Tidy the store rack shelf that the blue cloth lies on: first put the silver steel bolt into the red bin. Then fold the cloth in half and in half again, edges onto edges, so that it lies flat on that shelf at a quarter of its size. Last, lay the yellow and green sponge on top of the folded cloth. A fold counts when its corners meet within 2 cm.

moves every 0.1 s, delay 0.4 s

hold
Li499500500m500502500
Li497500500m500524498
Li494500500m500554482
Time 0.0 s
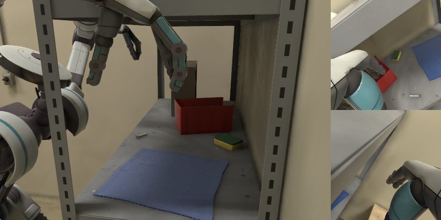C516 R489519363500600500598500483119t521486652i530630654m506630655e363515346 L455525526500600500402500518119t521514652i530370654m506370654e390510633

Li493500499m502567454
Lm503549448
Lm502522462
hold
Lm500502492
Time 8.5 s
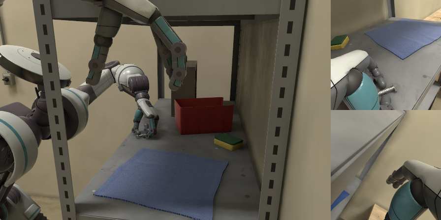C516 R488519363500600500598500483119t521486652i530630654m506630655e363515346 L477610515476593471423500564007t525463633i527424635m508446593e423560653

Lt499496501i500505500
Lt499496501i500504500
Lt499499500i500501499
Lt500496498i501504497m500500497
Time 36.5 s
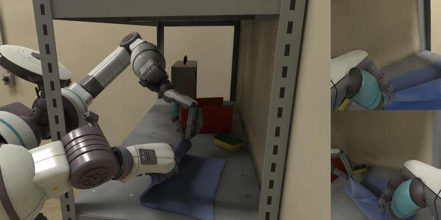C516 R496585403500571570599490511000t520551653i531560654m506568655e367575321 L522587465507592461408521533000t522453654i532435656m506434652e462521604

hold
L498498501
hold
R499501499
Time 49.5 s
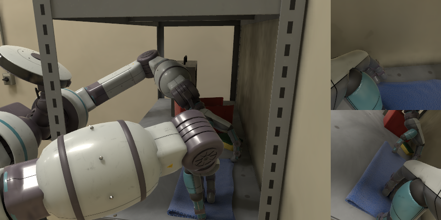C516 R524602392513599500525496597041t521527653i530588655m506589654e410566331 L546602453495585447400496503084t521494653i530390655m506390655e484541591

L501498502
Rm499500501 L501492503
L501484508500499500500
L500478515500498498500
L499478525500496496500m501500500
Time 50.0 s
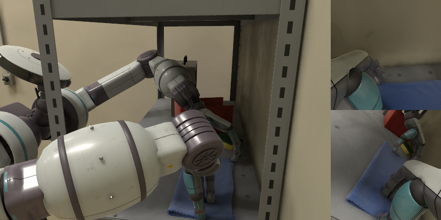C516 R524602392513599500525496597041t521527653i530589654m507589654e410566331 L546602453495585447400496503084t521494653i530390655m506390655e483541591

L498482532500495495500
L498488532500495495500e484501527
L499492528500496496500
L500496520500497497500
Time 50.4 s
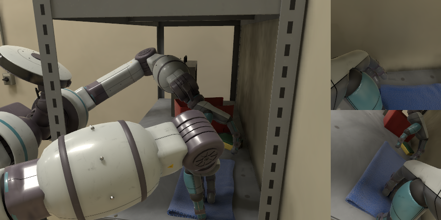C516 R524602392513599500525496597041t522527653i530589654m506589655e410566331 L546594458497585447400498501084t521494653i530390655m505389655e481538594

Rm500501500 L500497514
Rm500501499 L499499507501499499500
hold
hold
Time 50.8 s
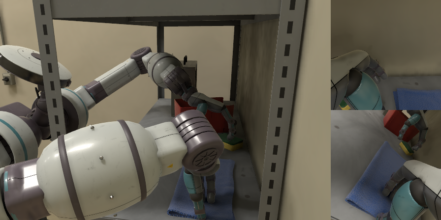C516 R524602393513599500525497597041t522527653i530589654m506589655e410566331 L546589471507584447400505494084t521494653i530390655m506389655e474538605

hold
hold
L501501500
Rt500499500 L502501499
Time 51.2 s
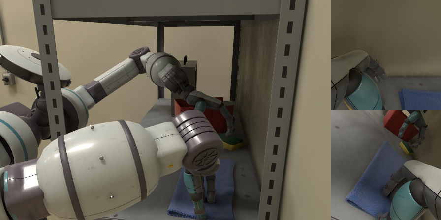C516 R524602392513599500525497597041t522527653i530589654m506589654e410566331 L545589474509585447400506493084t521494653i530390655m506389655e472538608

Rt500500499m500500501
Ri500502501
Rt499500500 L501501500
Rt500500501
R501503500 L501500501
R501497502 L499495507499500500500
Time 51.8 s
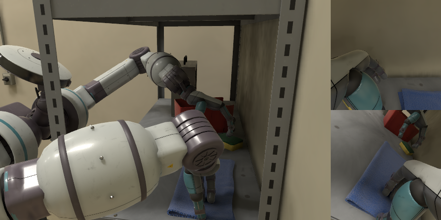C516 R524602392513599500525497597042t522527653i530589654m506589654e410566331 L546589473509585448400506493084t521494653i530390655m506389655e472538608

R502491506i500503500 L498488515499500499500
R504484517 L497482524499500498500
R506480528500499499500i501500500 L495479531498500497500
R508481541i500498500 L494481536498500497500e478511531
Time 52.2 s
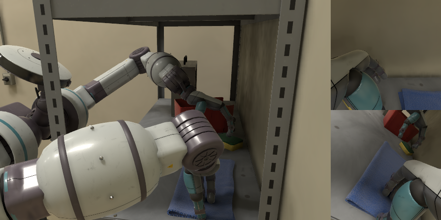C516 R524602392513599500525496597041t521527653i530589655m506589655e410566331 L546589474509585447400506493084t521494653i530390655m506389655e472538608

R510486550 L496483538498499498500e478514531
R512491555500499499500 L498488534499499498500
R513495555 L498492528499500498500
R512499555e527493519 L498494520
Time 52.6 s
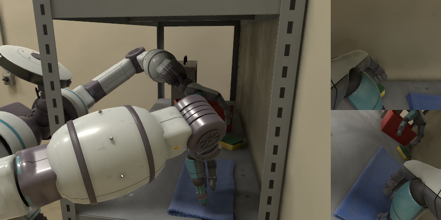C516 R526595401514599500524496597043t521527653i530591655m506589655e414562333 L544581484512583445401509493084t521494653i530390655m506389655e465539617

R511502555501500498500e527494520 L499496514499500499500
R510505553501499498500 L500499507
R510506549 L500500502
R509509542
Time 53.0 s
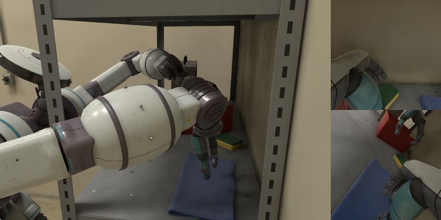C516 R531592424514599500524497597042t521527654i530589655m506589655e424556341 L543576498515581444401512492084t521494653i530390655m506389655e457544628

R507511534501500499500
R504511523
R503509515
R502506507
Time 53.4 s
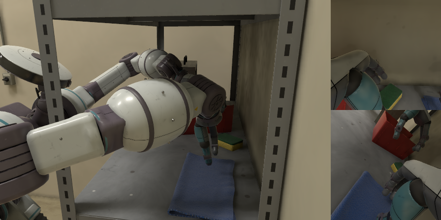C516 R536594446515599500523496597042t521527654i530589655m506589655e436552350 L543575501516581443401513492084t521494653i530390655m506389655e454546631

R500502502
hold
hold
R500500500
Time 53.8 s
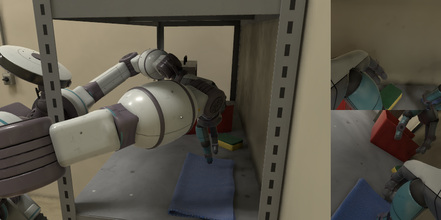C516 R538598455516599501523495597042t521527654i530589655m506589655e442551355 L543575500516581443401513492084t521494653i530390655m506389655e454546631

L500500501
R501503500
R501507500498500500500
R501510500
R500511501498500500500
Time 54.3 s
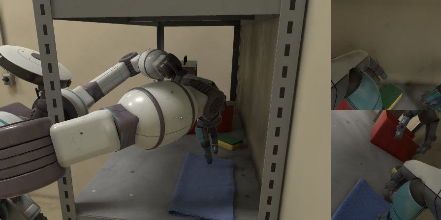C516 R538598455516599501523495597042t521527654i530589655m506589655e442551355 L543575500516581443401513492084t521494653i530390655m506389655e454546631

R500510500498500501500
R500508500
hold
R501506500t501500500
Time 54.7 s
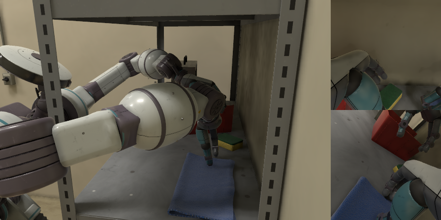C516 R538600455516599499523497597042t521527654i530589655m506589655e442552356 L543575501515581443401513492084t521494653i530390655m506389655e454546631

R501506500t502500500
R501505500
Ri500500499
Rt502500500
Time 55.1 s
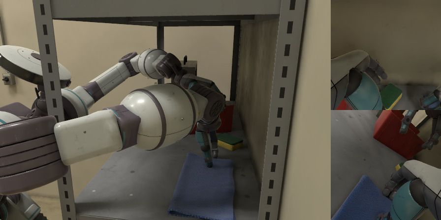C516 R538602455516599497523499597041t520527653i530589655m506589655e443551356 L543575501516581443401513492084t521494653i530390655m506389655e454546631

Rt503500500
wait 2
R500504499t501503501i500498501m500496500
R500504498t501504501i500497501m500494500
R499504497t501504500i500496500
R500505496t501505500i500494500m500494500
R500504496t501505500i500494500m500494500
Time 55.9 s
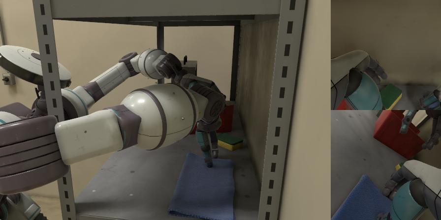C516 R538602455516599497523499597041t521527653i530589654m506589655e443551356 L543575501516581443401513492084t521494653i530390655m506389655e454546631

R500504496m500494499
R500504496t501504500i500494500m500494500
R500504495t501504500i500494500m500494500
R500504495t501504500i500494500m500495500
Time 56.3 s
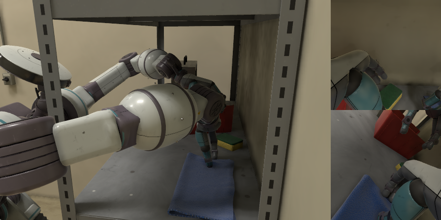C516 R537602454516599497523499597032t520531653i530585655m506583655e442551356 L543575501516581443401513492084t521494653i530390655m506389655e454546631

R500504496t501503501i500494500m500494500
R500504497t501503501i500494500m500494500
R500504498t501503501i500494500m500494500
Rt501505500i500493499m500494499
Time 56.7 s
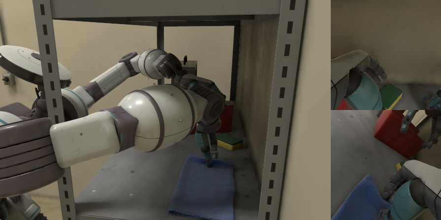C516 R537602453516599497523499597019t520537653i530578655m506576655e442552355 L543575501516581443401513492084t521494653i530390655m506389655e454546631

Rt501506500i500493499m500493499 L501501499
Rt501502499i500492499m500493499
Rt501502499i500498499m500496499
Rt502513497i500491497m501495498
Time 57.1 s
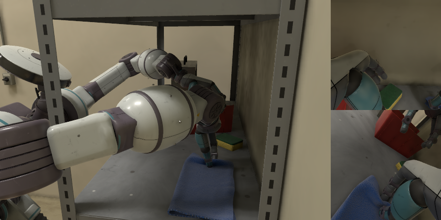C516 R537602451516599498523499597008t520542653i530572655m506569655e441552354 L543575501516581443401513492084t521494653i530390655m506389655e454546631

Rt503523494i500487495m501493496
Rt504529490i499482493m501491495
hold
R500502498t503528490m501490495
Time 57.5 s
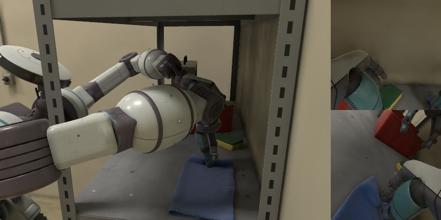C516 R537602452516599498523499597005t520541654i530568656m505565656e441552354 L543575501516581443401513492084t521494653i530390655m506389655e454546631

R500497496
R500491493t504527490
R499484491
R497481489
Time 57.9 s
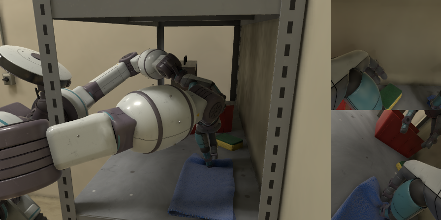C516 R537602451516599497523499597002t520544654i529568655m506565655e441552354 L543575501516581443401513492084t521494653i530390655m506389655e454546631

R496480487
R498486490
R499494495
hold
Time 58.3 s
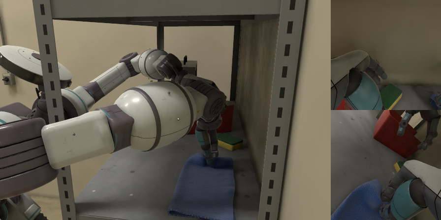C516 R536597448515599498523499597002t520544654i529568655m506565655e439551353 L543575500515581443401513492084t521494653i530390655m506389655e454546631

R501500500
hold
hold
hold
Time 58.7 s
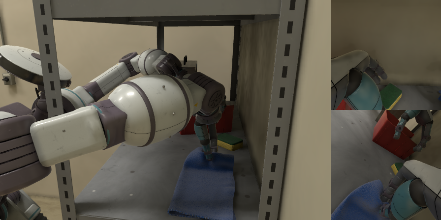C516 R535593445515599498523499597002t520544654i529568655m506565655e437550352 L543575501516581443401513492084t521494653i530390655m506389655e454546631

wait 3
R498493494
R497485487
R495478478
R493478470
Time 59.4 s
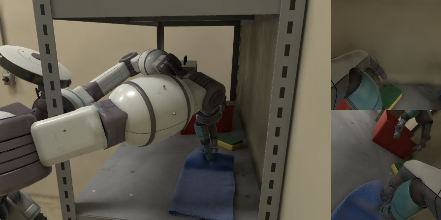C516 R536593445515599498523499597002t520544654i529568655m506565655e437549352 L543575501515581443401513492084t521494653i530390655m506389655e454546631

R491481462
R491486458
R490495455
R490504455
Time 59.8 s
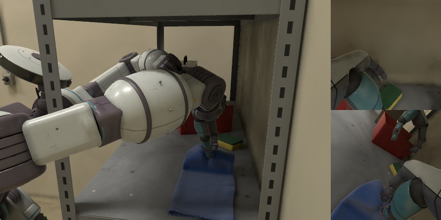C516 R534587440515599498523499597002t520544654i529568655m506565655e434548350 L543575501515581443401513492084t521494653i530390655m506389655e454546631

R491515457499500500500e481517482 L500500500
R492521462
R495517477
hold
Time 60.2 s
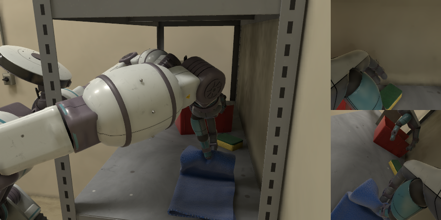C516 R530581423516599498523498597002t520544654i529568655m506565655e425550343 L543575501515581443401513492084t521494653i530390655m506389655e454546631

hold
R500499502499500501500 L500500502
hold
hold
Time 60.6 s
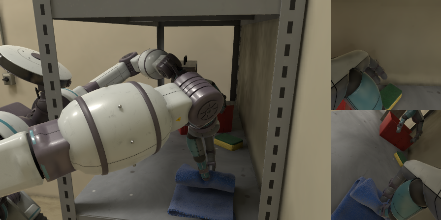C516 R527588408516599498523498597002t520544654i529568655m506565655e417556337 L543575500516581443401513492084t521494653i530390655m506389655e454546632

hold
hold
hold
hold
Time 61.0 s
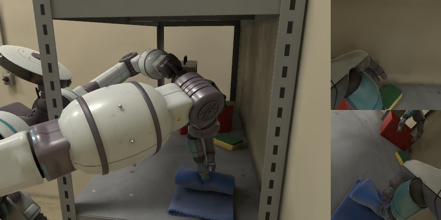C516 R527588408515599497523500597002t520544654i529568655m506565655e418556337 L543575501515581443401513492084t521494653i530390655m506389655e454546631

hold
R499505494
R498509488
R497511487
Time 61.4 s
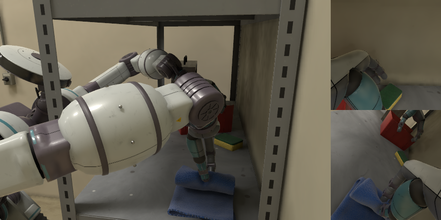C516 R527588408515599497523500597002t520544654i529568655m506565655e418556337 L543575501515581443401513492084t521494653i530390655m506389655e454546631

R498510490 L500500499
R499507494
hold
hold
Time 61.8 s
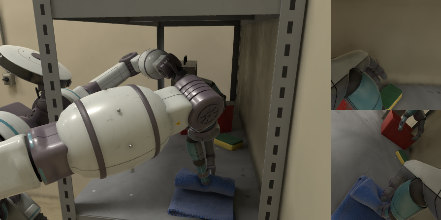C516 R526590405515599497523500597002t520544654i529568655m506565655e416557336 L543575501515581443401513492084t521494653i530390655m506389655e454546631

hold
R500503499
R499508497
R499513496
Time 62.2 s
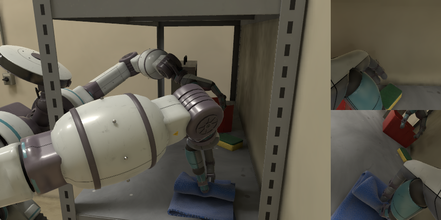C516 R526593403515599497523499597002t520544654i529568655m506565655e415559335 L543575501515581443401513492084t521494653i530390655m506389655e454546631

R499514496
R499512498
R500508499
R500506500
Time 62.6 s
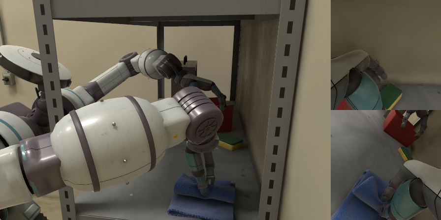C516 R526595402515599497523500597002t520544654i529568655m506565655e415559334 L543575501515581443401513492084t521494653i530390655m506389655e454546631

hold
R500502500
hold
hold
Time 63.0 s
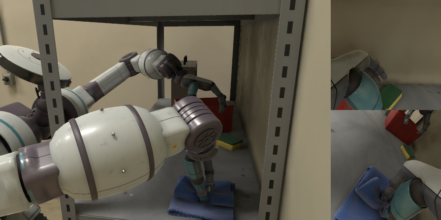C516 R525599401515599497523499597002t520544654i529568655m506565655e414561334 L543575501516581443401513492084t521494653i530390655m506389655e454546631

hold
R500502501
R500502504
R501502509
R502502515
R502502521
R503502527
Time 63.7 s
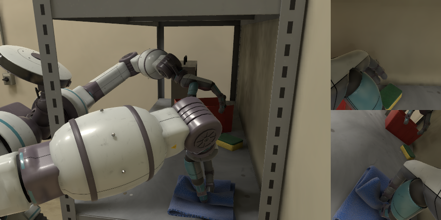C516 R525599401516599497523499597002t520544654i529568655m506565655e414561333 L543575501516581443401513492084t521494653i530390655m506389655e454546631

R503502531
R503502533
R504502535
R504502535
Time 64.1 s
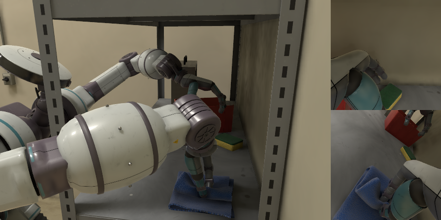C516 R526599408515599497523500597002t520544654i529568655m506565655e416560335 L543575501516581443401513492084t521494653i530390655m506389655e454546631

R503502535
R503502532
R503502529
R502502525
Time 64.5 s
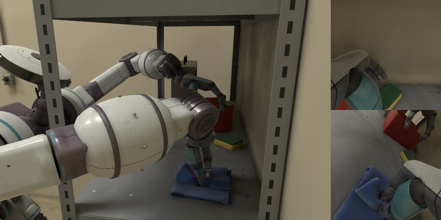C516 R527599422515599497523500597002t520544654i529568655m506565655e421556339 L543575501516581443401513492084t521494653i530390655m506389655e454546631

R502502519
R501502512
R501502507
hold
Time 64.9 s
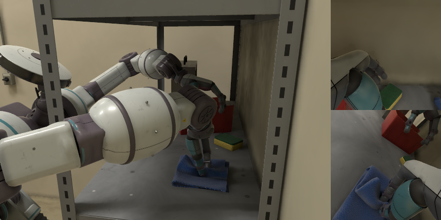C516 R528599434515599497523500597002t520544654i529568655m506565655e427553344 L543575501516581443401513492084t521494653i530390655m506389655e454546631

hold
hold
R500497501498500500500t503523492i500486494m500493496
R500493501497500500500t502508497i501500498m500505499
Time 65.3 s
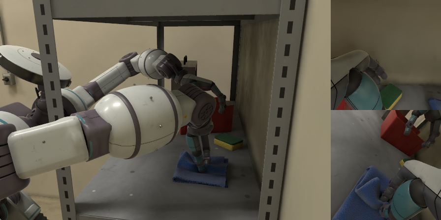C516 R529599439515599497523500597002t520544654i529568655m506565655e430551346 L543575501516581443401513492084t521494653i530390655m506389655e454546631

R501493501497500501500t501490499i501515499m500517499
R500495500497500501500t501483499i500516499
R500497498t501480500i500520499m500519499
R499499495498500500500t500488500i500511500m500511500 L500500500
R498499491496500501500t500496500i500505500m500506500
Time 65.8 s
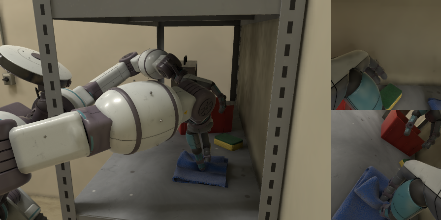C516 R529597439515599494523502597005t520545653i530570655m505569655e430550347 L543575501515581443401513492084t521494653i530390655m506389655e454546631

R497499489495500501500t500501501i500500501
R498499493t500501500
Rt500501500
Ri500499500
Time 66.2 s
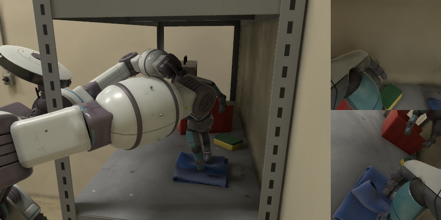C516 R529597437514599491523506597043t521526653i530590654m506589654e431548348 L543575501515581443401513492084t521494653i530390655m506389655e454546631

hold
hold
hold
hold
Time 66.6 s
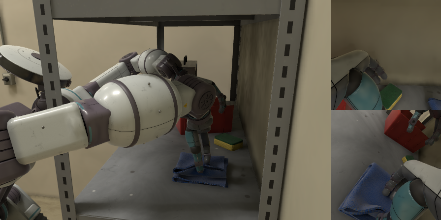C516 R528596435514598487523510597042t521527653i530589655m506589654e430546348 L543575501516581443401513492084t521494653i530390655m506389655e454546631

R498499490497500501500
R496499481495500501500
R495498476495500501500
R494499476496500501500
R495499477
R495498478
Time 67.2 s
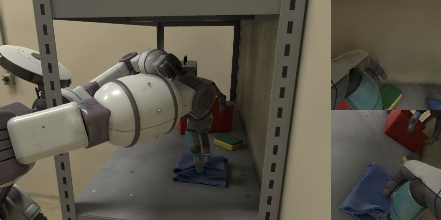C516 R527596433513598485522511597041t521527653i530589655m506589654e429546348 L543575501515581443401513492084t521494653i530390655m506389655e454546631

R496493483
R498487489
R499481496
R500480500e501495503
